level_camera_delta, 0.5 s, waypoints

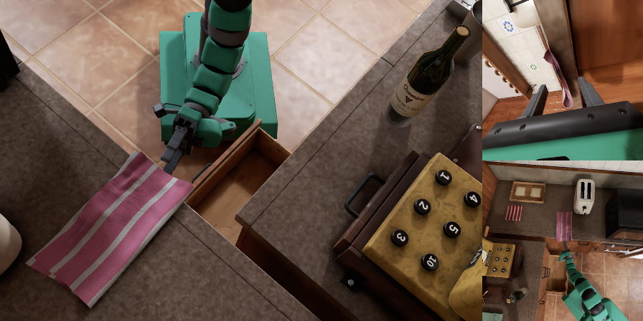R -42 981 437, -38 -11 -92, -4 99 -10, 60. Camera 1874, 11 90 42, 99 -12 0

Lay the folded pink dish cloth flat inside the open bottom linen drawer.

R493497482500500500500
